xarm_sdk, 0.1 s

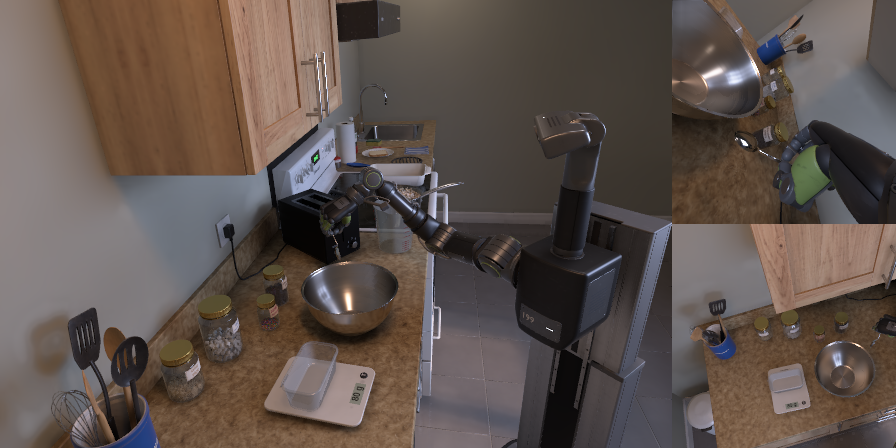R 340 -576 175, 19 -31 -93, 98 10 17, 0, tips 19 40 97, 22 56 95, 7 50 64, -12 47 58, -26 45 53. Camera 929 481 756, -46 -79 -41, -85 53 -7
arm.set_servo_cartesian([339.6, -575.5, 174.9, 169.9, 19.0, 92.2])
arm.set_gripper_position(0)
arm.move_thumb(19.0, 40.5, 96.6)
arm.move_index(22.4, 56.3, 95.2)
arm.move_middle(6.5, 49.8, 64.2)
arm.move_ring(-12.1, 47.2, 57.7)
arm.move_little(-26.1, 44.7, 53.0)

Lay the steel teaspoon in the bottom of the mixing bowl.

arm.set_servo_cartesian([356.8, -533.5, 193.3, 169.4, 18.4, 96.1])
arm.set_gripper_position(3)
arm.move_thumb(19.5, 43.1, 95.3)
arm.move_index(22.9, 53.7, 93.2)
arm.move_middle(6.5, 49.8, 63.7)
arm.move_ring(-12.1, 47.1, 57.3)
arm.move_little(-26.0, 44.8, 53.1)
